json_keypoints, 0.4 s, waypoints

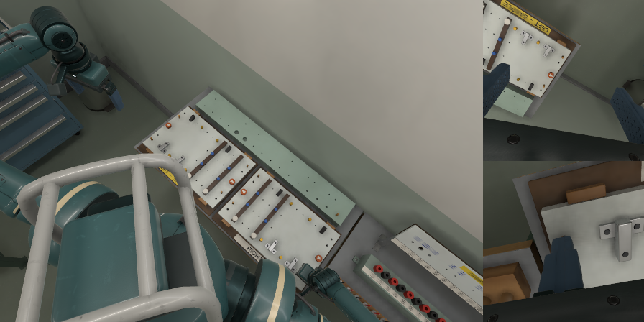R 181 -402 20, 2 -1 -100, 32 95 -1, 0. L 338 363 444, 0 0 -100, 0 100 0, 110. Base. Camera 67 -99 1047, 40 8 -91, 39 -92 9
{"right": {"points": [178.0, -400.5, 139.6, 177.4, -411.4, 19.7, 183.7, -392.4, 19.6]}, "left": {"points": [338.1, 363.5, 563.8, 338.3, 428.3, 443.7, 338.3, 298.3, 443.9]}, "base": [0.0, 0.0, 0.000]}

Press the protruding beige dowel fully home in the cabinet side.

{"right": {"points": [179.3, -401.3, 147.7, 173.8, -423.5, 27.9, 187.6, -381.7, 27.6]}, "left": {"points": [339.0, 361.6, 564.4, 339.1, 426.6, 444.5, 339.1, 296.6, 444.4]}, "base": [0.0, 0.2, 0.000]}
